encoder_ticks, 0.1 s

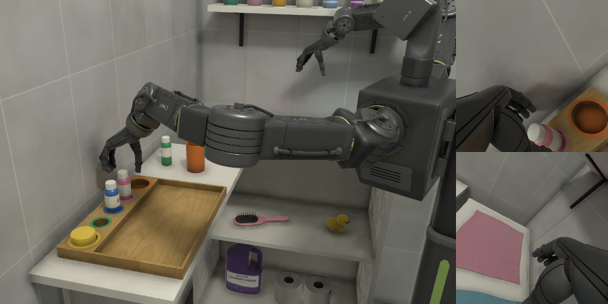R joints -3 130 10 113 110 -48 33, 482 -332 235, 0 0 -100, 100 0 0, 81, tips 13 -10 103, 18 89 104, 3 90 105, -11 90 102, -24 88 86. L joints 120 69 -121 95 70 -62 56, 570 431 106, 0 0 -100, -91 -42 0, 54, tips 13 -6 105, 18 -72 106, 3 -72 106, -11 -69 103, -24 -73 92. Torso joints 643. Base. Camera -192 1007 538, 56 -73 -39, -79 -62 2
2016,3524,2165,3329,3299,1505,2422,81,13,-10,103,18,89,104,3,90,105,-11,90,102,-24,88,86,3415,2830,669,3124,2847,1337,2682,54,13,-6,105,18,-72,106,3,-72,106,-11,-69,103,-24,-73,92,643,0,0,2048

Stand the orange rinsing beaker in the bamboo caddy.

2015,3524,2166,3329,3299,1505,2421,81,13,-10,103,18,89,104,3,90,105,-11,90,102,-24,88,86,3420,2780,693,3173,2843,1280,2765,80,13,8,104,17,-85,106,3,-87,106,-11,-84,102,-23,-84,88,642,0,0,2048
